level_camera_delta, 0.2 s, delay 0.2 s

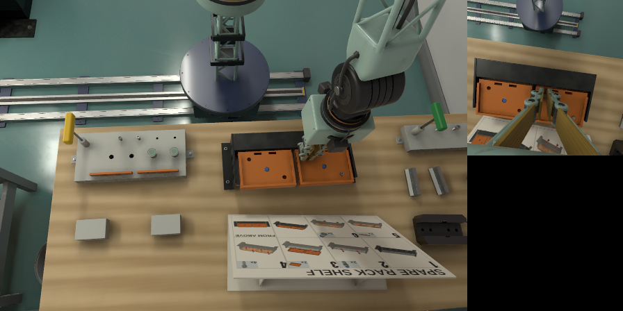R 244 773 277, 0 100 0, 100 0 6, 8. Base. Camera 871, 6 94 32, 100 -6 0

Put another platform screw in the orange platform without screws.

R500499500500500500515 B500500500
